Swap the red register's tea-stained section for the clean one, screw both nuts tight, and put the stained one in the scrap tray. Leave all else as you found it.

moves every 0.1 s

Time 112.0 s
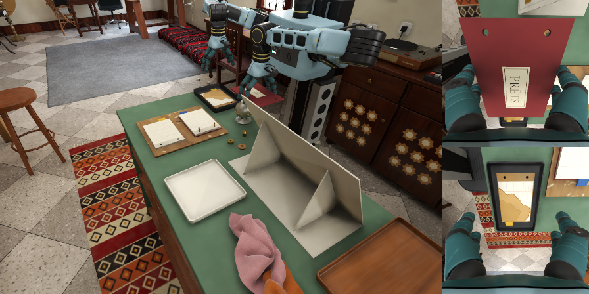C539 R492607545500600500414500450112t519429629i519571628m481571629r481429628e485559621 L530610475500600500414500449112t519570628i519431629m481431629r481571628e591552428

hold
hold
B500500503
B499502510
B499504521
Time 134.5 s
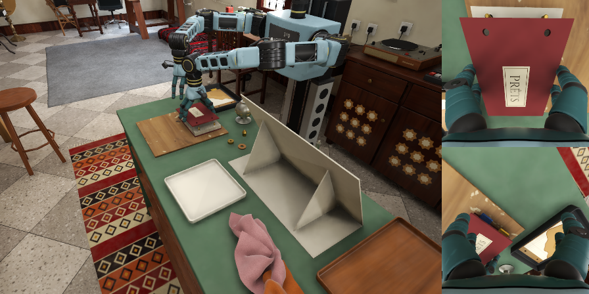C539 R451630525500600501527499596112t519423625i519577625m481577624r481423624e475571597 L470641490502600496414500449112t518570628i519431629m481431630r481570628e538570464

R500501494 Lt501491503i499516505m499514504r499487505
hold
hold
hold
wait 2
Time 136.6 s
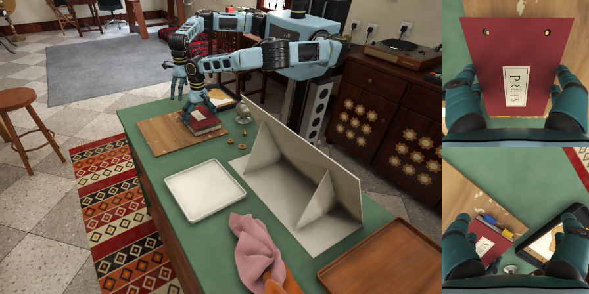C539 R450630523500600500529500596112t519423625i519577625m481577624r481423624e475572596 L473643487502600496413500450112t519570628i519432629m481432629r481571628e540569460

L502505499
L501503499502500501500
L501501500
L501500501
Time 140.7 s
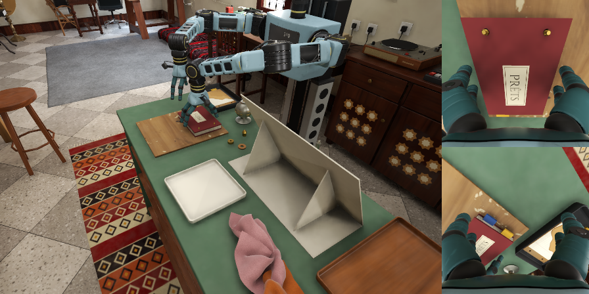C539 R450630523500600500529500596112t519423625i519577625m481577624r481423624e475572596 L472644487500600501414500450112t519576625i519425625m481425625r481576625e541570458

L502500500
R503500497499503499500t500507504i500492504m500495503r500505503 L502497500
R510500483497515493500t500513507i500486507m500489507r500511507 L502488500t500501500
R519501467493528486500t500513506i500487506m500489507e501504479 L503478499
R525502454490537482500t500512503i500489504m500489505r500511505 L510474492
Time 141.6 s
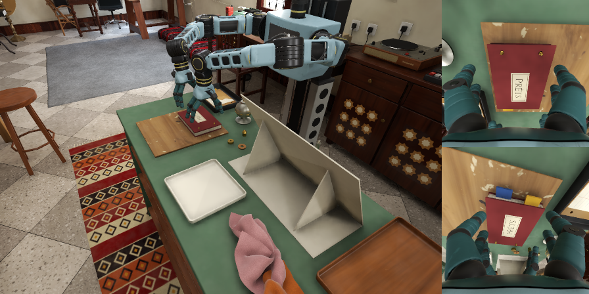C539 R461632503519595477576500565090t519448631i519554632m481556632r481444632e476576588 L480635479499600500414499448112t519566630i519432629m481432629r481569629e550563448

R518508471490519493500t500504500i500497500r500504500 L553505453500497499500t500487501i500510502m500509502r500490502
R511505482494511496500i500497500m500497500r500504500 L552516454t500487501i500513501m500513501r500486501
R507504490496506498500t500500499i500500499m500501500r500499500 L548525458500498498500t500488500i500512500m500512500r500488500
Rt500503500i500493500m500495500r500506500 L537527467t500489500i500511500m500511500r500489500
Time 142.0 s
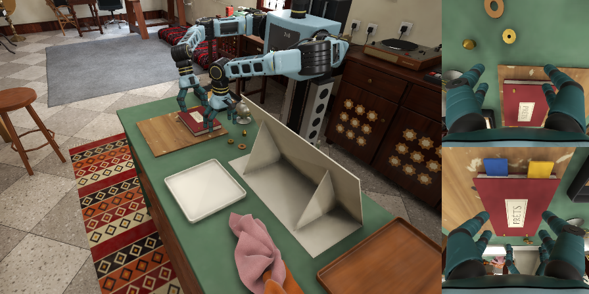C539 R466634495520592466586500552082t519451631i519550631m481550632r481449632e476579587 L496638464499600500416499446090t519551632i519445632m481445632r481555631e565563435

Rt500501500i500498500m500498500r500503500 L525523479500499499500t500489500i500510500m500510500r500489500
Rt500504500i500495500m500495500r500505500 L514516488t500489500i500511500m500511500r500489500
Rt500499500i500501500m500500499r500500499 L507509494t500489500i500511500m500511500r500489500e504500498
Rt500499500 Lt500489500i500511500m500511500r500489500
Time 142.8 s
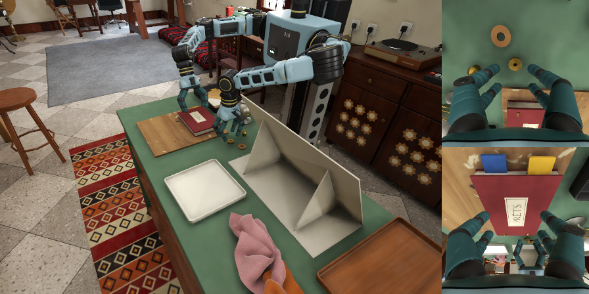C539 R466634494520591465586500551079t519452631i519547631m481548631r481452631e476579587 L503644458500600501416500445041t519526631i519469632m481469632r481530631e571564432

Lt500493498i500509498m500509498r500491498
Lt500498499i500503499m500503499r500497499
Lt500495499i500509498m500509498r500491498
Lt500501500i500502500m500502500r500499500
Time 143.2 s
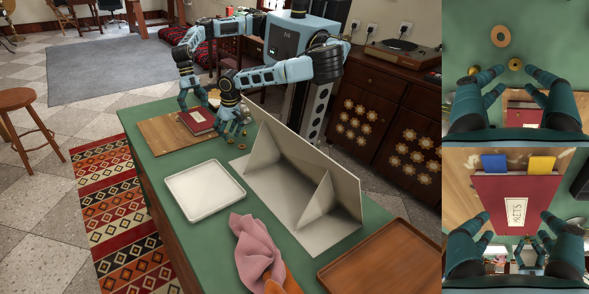C539 R466634494520591465586500551079t519452631i519547631m481548631r481452631e476579587 L503644458500600500416500445030t519522630i519476630m481475630r481524630e570564432

Lt500502501i500500501m500500501r500501501
hold
Lr500502501
hold
Lt500501500
R500501501
R500501502
L500501501
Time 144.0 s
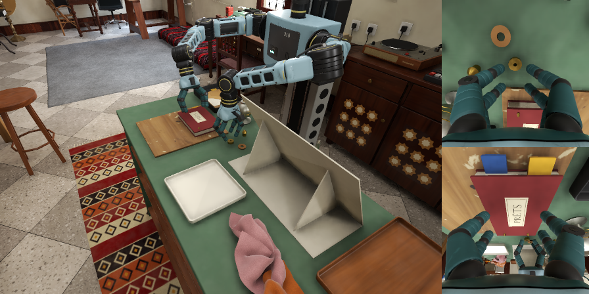C539 R466634494520591465586500551079t519452631i519547631m481548631r481452631e476579587 L503644458500600500416500445033t519525631i519475631m481475631r481524631e570564432

hold
hold
hold
R502509501500501500500 L501505502
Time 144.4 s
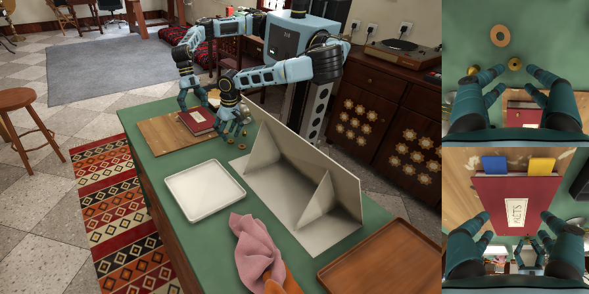C539 R466634495520591465586500551079t519452631i519547631m481548631r481452631e476579587 L502644458500600500416500445033t519525631i519475631m481475631r481524631e570564432

R503516502 L502510502
R503518502 L501514502
R502514502 L501516502t500495500i500505500m500505500r500495500
R501510501 L501514502
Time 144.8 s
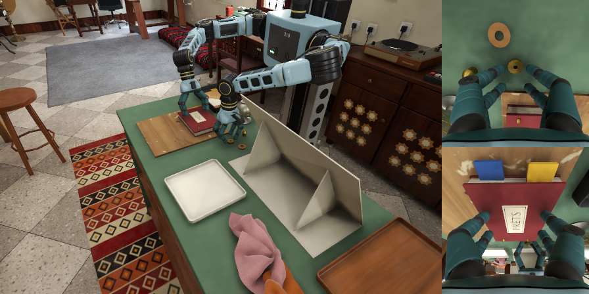C539 R467639495520591465587500550079t519452631i519547631m481548631r481452631e476581588 L502648458500600500416500445029t519523631i519477631m481477631r481523631e569566432

R501509501 L501511503t500495500i500505500m500505500
Lt500495500i500505500m500505500r500495500
Lt500495500i500505500m500505500r500495500
Ri500501500 Lt500499500i500502500m500502500r500499500
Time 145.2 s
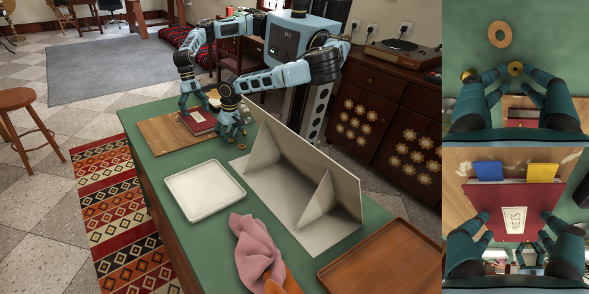C539 R467639495520591465587500550080t519451631i519547631m481548631r481452631e476582587 L503650459500600500416500446021t519518631i519481631m481483631r481517631e569567432

Rt500501500 Lt500496499i500507498m500506498r500495498
L500503500500499500500t500493497i500513495m500511496r500490496
Lt500491496i500516494m500513494r500487495
Li500514495m500510496r500490496
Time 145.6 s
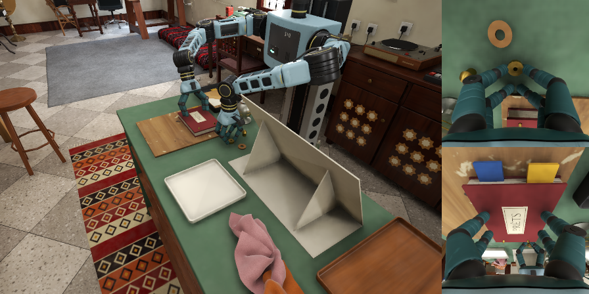C539 R467639495520592465587500550080t518452631i519548631m481548631r481452631e476582587 L503650459500600500416500445018t519517630i519483630m481493627r481508627e568567432

Ri500501501 L500501500500500500500t500490497i500515495m500507498r500493498
L500493501m500504499r500496499
L499483502500498500500
Ri500501501 L493474505500487500500
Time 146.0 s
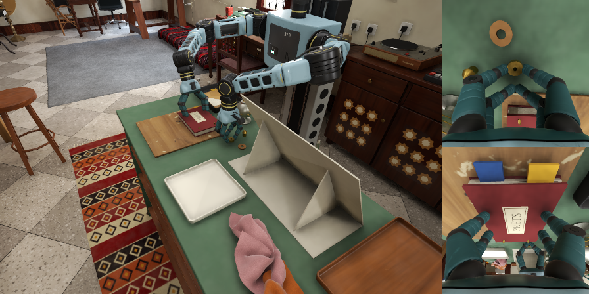C539 R466639495520592465587500550080t518452631i519548631m481548631r481452631e476581587 L502647459500600500417500444018t519516630i519482631m481494627r481507628e569566432

L487469508500473500500
Rt500500501 L479471511500457500500
L475475512500446500500e480486515
L474482512500438500500e478487517
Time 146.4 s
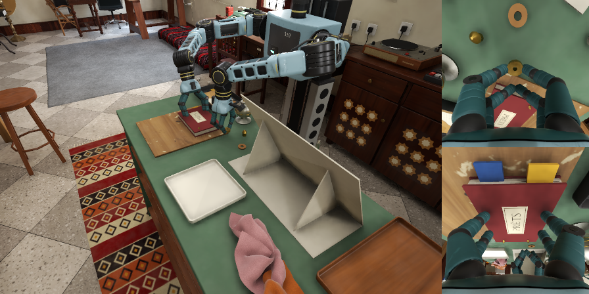C539 R466639495520592465587500550080t518452631i519548631m481548631r481452631e476581587 L496638462500600500451500413018t519516630i519482631m481494627r481507628e565562435

L476487510500435500500
Ri500502500 L479493509500434500500
L480496508500434500500
R501507501t501500500 L480500510500434500500
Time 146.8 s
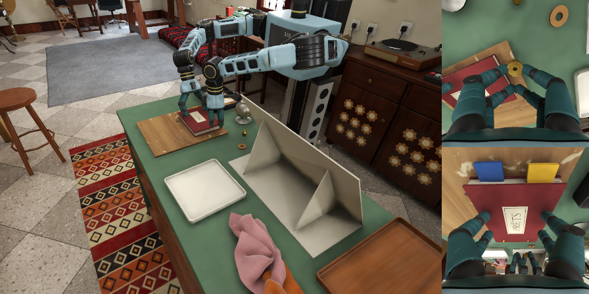C539 R466639495520592465587500550080t518452632i519548631m481548631r481452631e476581587 L489636465500600500521500402018t519516630i519482631m481494627r481507628e559560440

L481504512500436501500
L484508512499449501500
L488509511500465501500
L492508508500480500500
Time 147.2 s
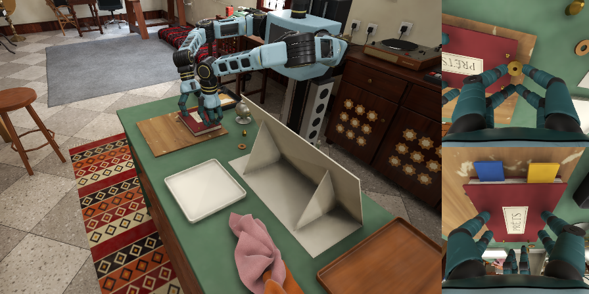C539 R466639495520592465587500550080t519452631i519548631m481548631r481452631e476581587 L484637468500600500568500427018t519516630i519482631m481494627r481507628e554560444

L495506505500489500500
L497504503t500492497i500516494
hold
hold
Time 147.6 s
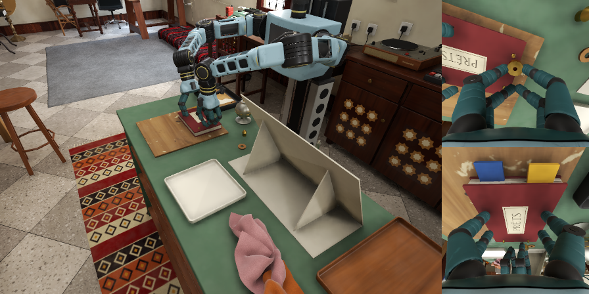C539 R466639495520592465587500550080t519452631i519548631m481548631r481452631e476581587 L483638469500600500573500432018t519517631i519483631m481494627r481507628e552561446

Rt500499499
Ri500501500
hold
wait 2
L503501504
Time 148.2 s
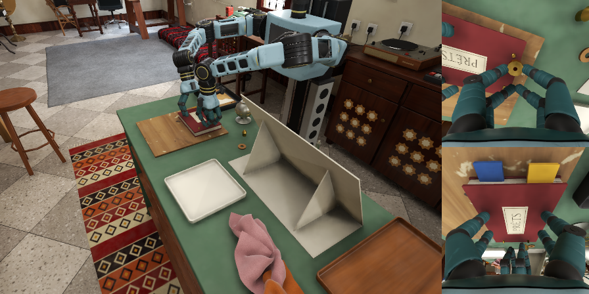C539 R466639495520592465587500550080t518452630i519548631m481548631r481452631e476582587 L483638469500600500573500432018t519517631i519483631m481494627r481507628e552561446

Rt501500501 L505502508
Ri500501501 L506503510
L505502509
L503502506
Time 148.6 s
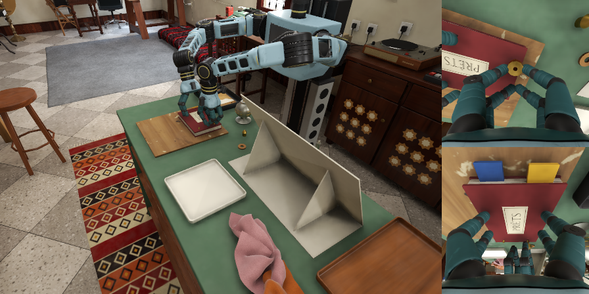C539 R466639495520592465587500550080t519452631i519548631m481548631r481452631e476582587 L484639471500600499573500432018t519517631i519483631m481494627r481507628e552560446

L502502504
L501503503
L500504502
L500505501
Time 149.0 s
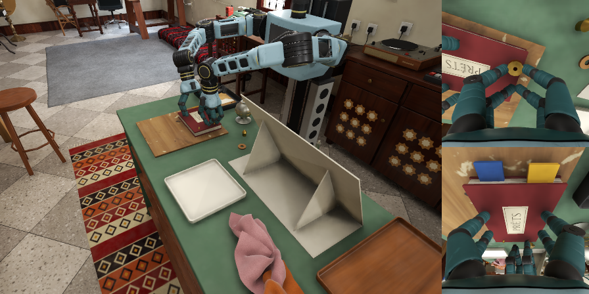C539 R466639495520592465587500550080t519452631i519548631m481548631r481452631e476582587 L485639472500600500573500432018t519517631i519483631m481494627r481507628e552560446

Rt500499500 L500505500
L501504500
hold
hold
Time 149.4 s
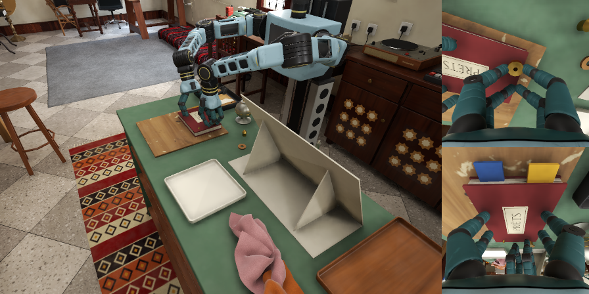C539 R466639495520592465587500550080t519452631i519548631m481548631r481452631e476581587 L485640472500600500573500432018t519517631i519483631m481494627r481507628e552561446

L498502505500525500500t500489496i500518493m500506497r500494497
Ri500501500 L495502509500550500500t500488496i500519492m500507496r500492496
L495502513500569500500i500520492m500508496e493507505
L496502515500577500500e494506505
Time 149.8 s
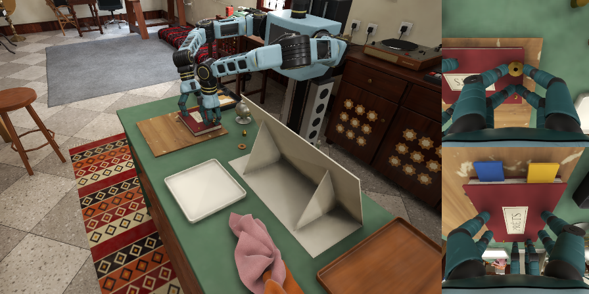C539 R466639495520592465587500550080t518452631i519548631m481548631r481452631e476581587 L483640474500600500540500409017t519517631i519484631m481494627r481506627e551562447

L499501515500580500500e495505504
L502501515500581500500e497505502
L505501515500581500500
L508501513500581500500
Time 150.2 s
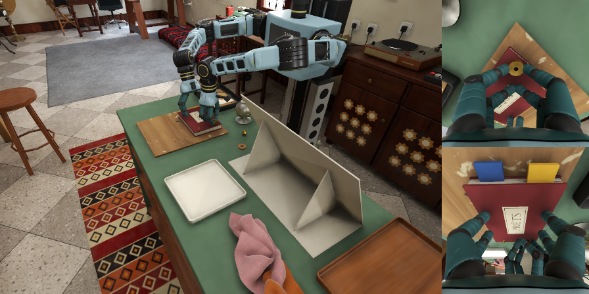C539 R466639495520592465587500550080t518452631i519548631m481548631r481452631e476582587 L484640479500600500455500411017t519518631i519484631m481494627r481506627e550564447

L510501511501581500500
L512502509501581500500
L512502506500581500500
L513502503500581500500
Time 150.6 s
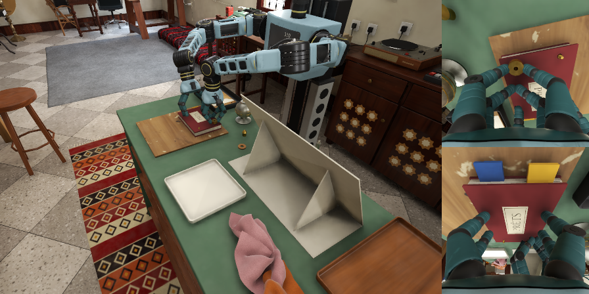C539 R466639495520592465587500550080t518452631i519548631m481548631r481452631e476582587 L488641482500600500402500479017t519517631i519484631m481494627r481506627e552565445

L513502500500581500500e508501492
L513502497500581500500
L511502494500581500500
L509502492500581499500
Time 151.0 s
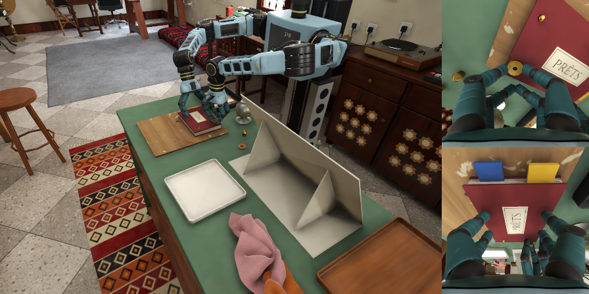C539 R466639495520592465587500550080t518452631i519548631m481548631r481452631e476582587 L492641480500600500422500562017t519516631i519483631m481494627r481506627e555566442

Rt501499501 L507502490500582499500
L504502489500582499500
Ri500501501 L501502488501582500500t499490496i500520491m500506497r500494497e505504495
L498502487501581500500e504504496
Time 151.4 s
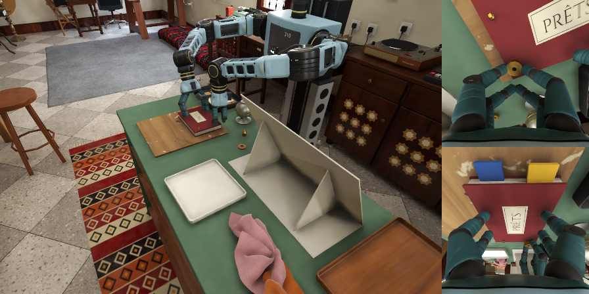C539 R466639495519592465587501550080t519452632i519548631m481548631r481452631e476581587 L494641476500600500500500600017t519515630i519482631m481494627r481506627e557568439

L495502488500581500500t500492497i500520492m500505498e502503498
Rt500498499i500499500m500498500r500502500 L493501489500581500500e499504500
Rt500503500i500492501m500492501r500508501 L490501491500581500500t500490496i500521491m500507496r500493496e497503502
Rt500507500i500486500m500485500r500514501 L488501493500581500500t500492497i500517493m500506497r500494497
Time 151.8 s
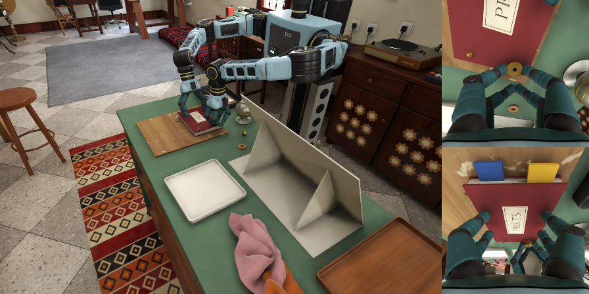C539 R466639495520592465587500550080t519452631i519548631m481547631r481453631e476581587 L492641472500600500577500563018t518516630i519482631m481494627r481506627e558569439

Rt500509500 L486501497500581500500t500497499i500506498m500502499r500498499
Rt500507500i500489500m500495500r500505500 L487501499500573500500t500501500i500498500m500499500r500501500
Rt500504500i500493501m500503500r500498500 L494501502500532500500t500503500i500496500m500497500r500503500
Rt500501500i500496501m500506500r500494500 L502501503500484500500t500504500i500494500m500495500r500505500
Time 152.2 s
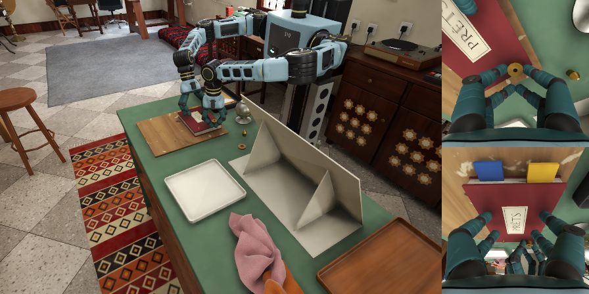C539 R466639495520592465587500550074t518455631i519545631m481537631r481463632e476581587 L488641471500600500600500493022t518519631i519480631m481493627r481508627e556571440

Rt500500501i500498501m500507500r500494500 L508501503500447500500t500507500i500492500m500487502r500512502
Rt500499501i500499501m500506500r500494500 L511501503500429500500t500507500i500496500m500486503r500513503e504494497
Rt500499500 L511501505500422500500t500503500m500488503r500512503e505492497
Rt501498500i500501500m500503500r500496500 L510501507500420500500m500492502r500508502
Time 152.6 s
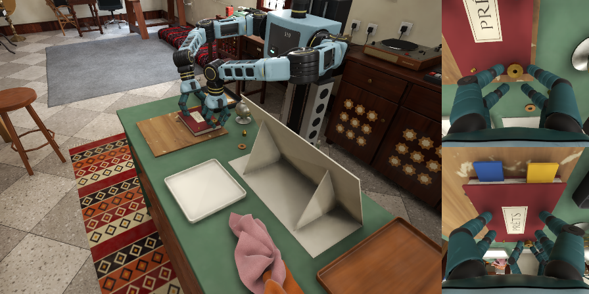C539 R466639495520592465587500550074t518455631i519545631m481543631r481457632e476581587 L491641472500600500584500555035t518525631i519475631m481480630r481519630e557569439

Rm500503500 L507501509500419500500
L505501511500419500500
L503501513500419500500
Rt500498500 L501502514500419500500e495494505
